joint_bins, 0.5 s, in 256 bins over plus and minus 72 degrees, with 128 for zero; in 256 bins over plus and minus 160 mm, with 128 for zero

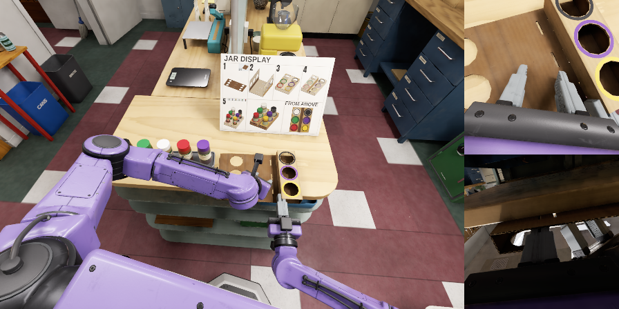R joints 17 39 99 109 -96 76 -94, 439 -62 18, 98 22 0, -22 98 -2, 2. L joints 69 32 77 113 -3 76 62, 490 12 20, 65 -22 -73, -33 -95 0, 44. Torso joints 833. Base. Camera 118 19 660, 57 16 -81, 27 -96 0

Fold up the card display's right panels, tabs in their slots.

127 129 127 130 126 130 127 33 128 128 128 129 128 129 128 120 128 128 128 128
